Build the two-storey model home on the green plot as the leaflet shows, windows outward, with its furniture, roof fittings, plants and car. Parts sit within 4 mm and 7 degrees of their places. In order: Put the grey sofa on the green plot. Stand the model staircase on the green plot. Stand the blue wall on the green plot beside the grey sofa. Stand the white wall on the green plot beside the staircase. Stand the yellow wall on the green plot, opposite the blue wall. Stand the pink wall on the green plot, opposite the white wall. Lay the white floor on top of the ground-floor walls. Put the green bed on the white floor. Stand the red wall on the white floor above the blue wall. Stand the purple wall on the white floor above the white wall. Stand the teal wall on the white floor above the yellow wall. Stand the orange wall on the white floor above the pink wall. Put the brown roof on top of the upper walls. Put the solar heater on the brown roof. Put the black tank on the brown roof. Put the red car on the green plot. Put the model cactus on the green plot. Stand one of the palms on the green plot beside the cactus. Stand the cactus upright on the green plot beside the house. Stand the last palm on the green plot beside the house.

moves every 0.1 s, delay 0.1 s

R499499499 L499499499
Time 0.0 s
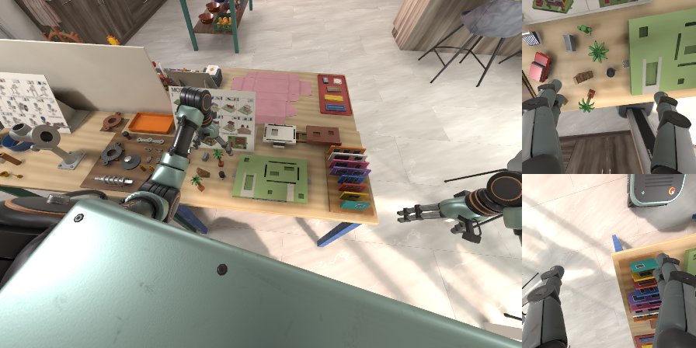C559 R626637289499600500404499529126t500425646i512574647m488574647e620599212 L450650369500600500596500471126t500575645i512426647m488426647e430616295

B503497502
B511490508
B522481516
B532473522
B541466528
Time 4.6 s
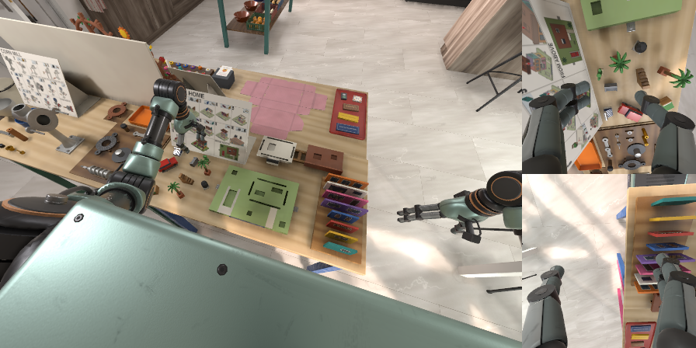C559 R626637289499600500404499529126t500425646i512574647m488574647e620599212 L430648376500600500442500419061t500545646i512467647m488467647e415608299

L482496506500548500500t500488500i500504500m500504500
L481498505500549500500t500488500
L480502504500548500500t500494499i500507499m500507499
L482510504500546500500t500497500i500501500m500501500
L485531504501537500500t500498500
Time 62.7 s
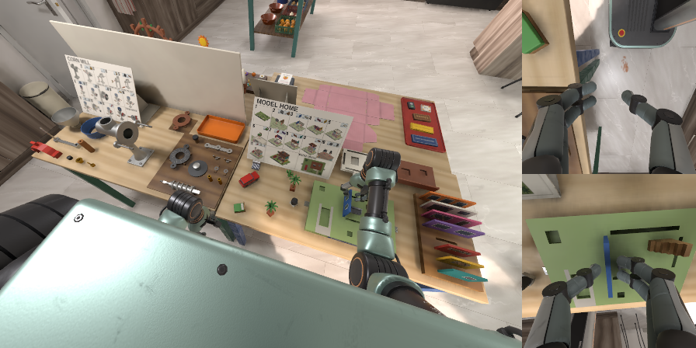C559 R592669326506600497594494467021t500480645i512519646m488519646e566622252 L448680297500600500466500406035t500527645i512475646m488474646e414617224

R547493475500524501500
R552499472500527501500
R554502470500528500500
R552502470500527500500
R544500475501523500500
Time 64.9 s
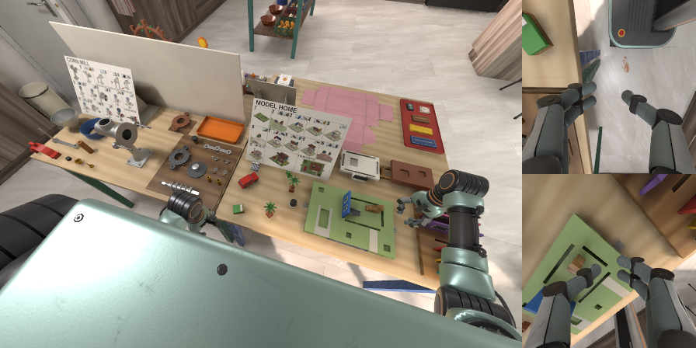C559 R635667306503600496546495411022t500480645i512519647m488519647e603615235 L449680298500600500466500406035t500527645i512475646m488474646e414617225

B549480499
B553479500
R501500500 B551480500
B543483499
B531488499
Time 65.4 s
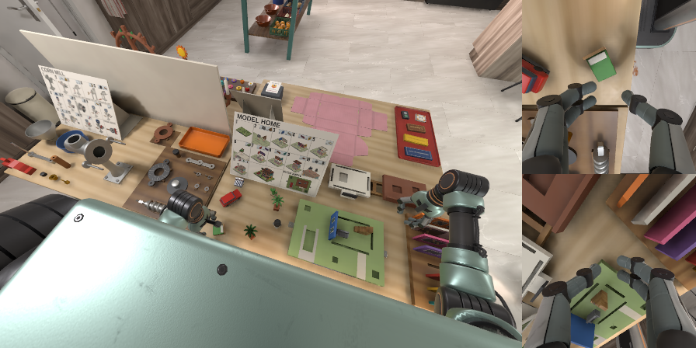C559 R633668304502600495546495412022t500480645i512519647m488519647e599614230 L447680296499600499466499406035t500527645i512475646m488474646e411617221

B518493500
hold
hold
hold
hold
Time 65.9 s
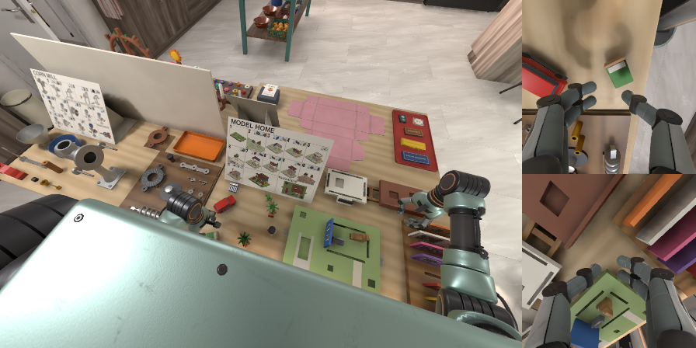C559 R634667304502600496546495412022t500480645i512519647m488519647e602615233 L448680296500600500466500406035t500527645i512475646m488474646e414616224

hold
hold
hold
hold
hold
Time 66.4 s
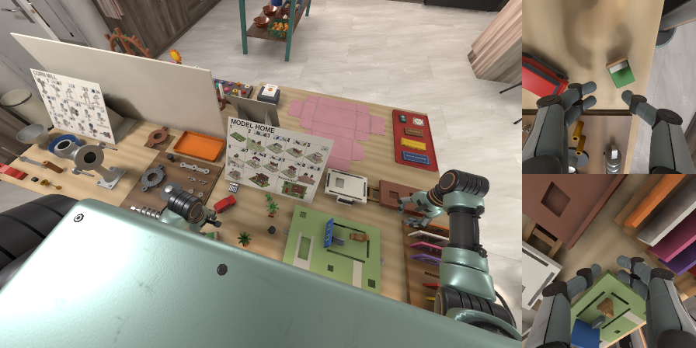C559 R634668304502600495546495412022t500480645i512519647m488519647e602614233 L448680297500600500466500406035t500527645i512475646m488474646e414617224

hold
R511498494500506500500
R524497488500512500500
R538495480500519500500
R549494473500526500500
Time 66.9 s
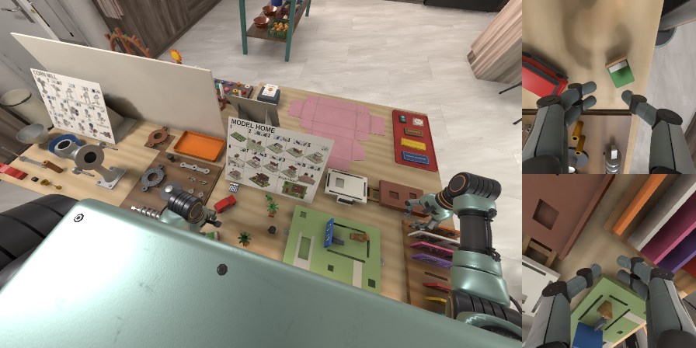C559 R641667301501600495535495406022t500480645i512519647m488519647e605612232 L448680297500600500466500406035t500527645i512475646m488474646e414617224

R553495471500529500500
R553496472500529500500
R548496476500526499500
R542495480499522499500
R531496484499516499500
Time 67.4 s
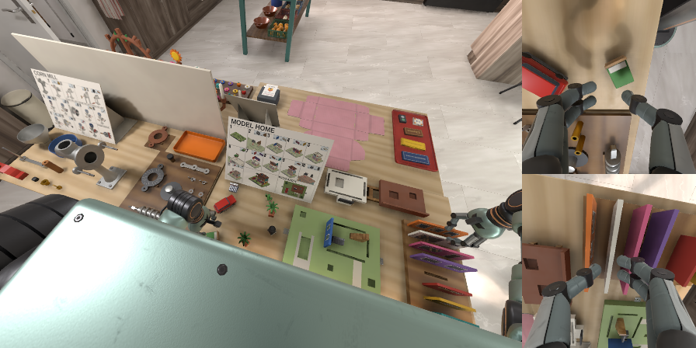C559 R669665288499600494485494401022t500480645i512519647m488519647e618601229 L448680297500600500466500406035t500527645i512475646m488474646e414617225

R522497488500511499500
R511499493
R504499497500502499500
R501499499
hold
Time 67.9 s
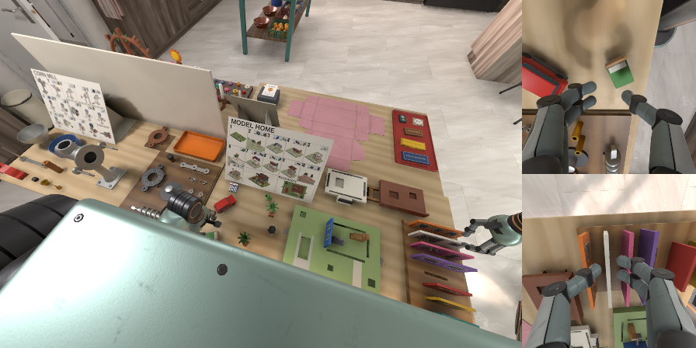C559 R678665283498600494470494405022t500480645i512519647m488519647e622596231 L448680297500600500466500406035t500527645i512475646m488474646e414617225

hold
R499498499
hold
hold
hold
R499508500
